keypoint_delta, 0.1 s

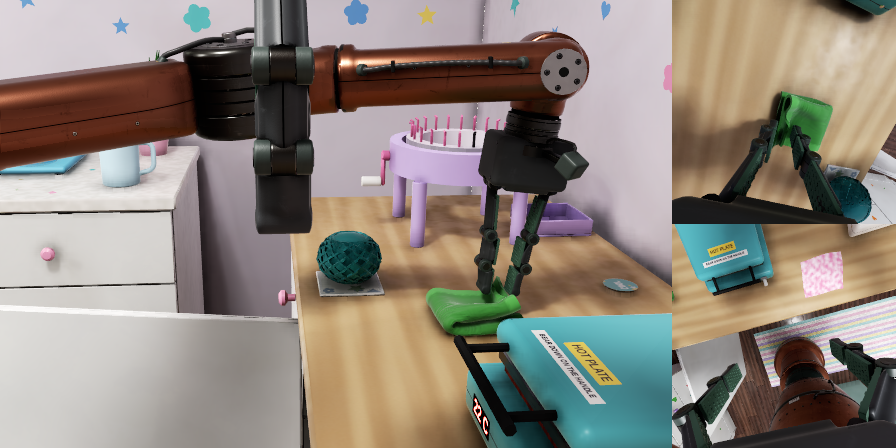R -30 104 388, 0 100 0, 9 0 -100, 138. L 213 331 827, -12 99 -1, -99 -12 -12, 25. Camera 1145, 0 30 95, 100 -1 0

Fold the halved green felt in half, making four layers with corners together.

R500500500 L501479484524504504494498501
